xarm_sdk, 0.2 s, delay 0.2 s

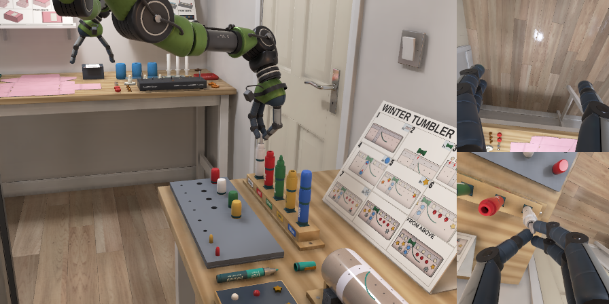R 606 -73 145, -6 12 -99, -37 92 14, 0, tips 0 -9 145, 12 9 147, -12 3 145. L 253 741 238, 0 0 -100, -100 0 0, 126, tips 0 75 145, 12 -74 147, -12 -74 147. Base. Camera 72 -1178 519, 34 88 -33, 93 -36 2
right.set_servo_cartesian([605.6, -72.5, 145.5, 172.1, -0.7, -157.8])
right.set_gripper_position(0)
right.move_thumb(0.0, -8.6, 145.1)
right.move_index(11.5, 8.8, 147.0)
right.move_middle(-11.5, 3.5, 145.0)
left.set_servo_cartesian([253.4, 741.1, 238.1, 179.9, -0.1, -90.0])
left.set_gripper_position(850)
left.move_thumb(0.0, 75.2, 145.4)
left.move_index(11.5, -74.1, 146.5)
left.move_middle(-11.5, -74.1, 146.5)
base.move(0.0, 0.0, 0.0)

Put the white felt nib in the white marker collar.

right.set_servo_cartesian([605.7, -72.5, 141.3, 172.1, -0.6, -157.8])
right.set_gripper_position(1)
right.move_thumb(0.0, -5.2, 143.8)
right.move_index(11.5, 2.0, 144.4)
right.move_middle(-11.5, 3.9, 144.8)
left.set_servo_cartesian([253.3, 741.1, 238.1, 179.9, -0.1, -90.0])
base.move(0.2, 0.1, 0.0)
